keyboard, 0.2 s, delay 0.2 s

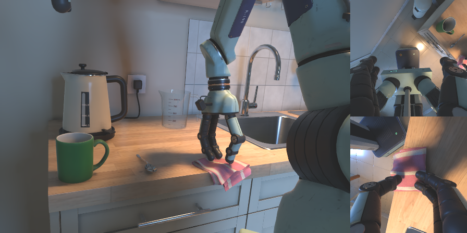R 145 262 705, 11 98 -15, -58 19 79, 32, tips 0 -28 177, 15 26 178, -15 27 178. L -192 -66 307, 0 100 0, 35 0 94, 152, tips 0 92 177, 15 -91 178, -15 -91 178. Camera 290, 1 23 97, 100 -6 0

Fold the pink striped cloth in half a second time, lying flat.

R> a5 f1 w11 z2 index 0 2 0
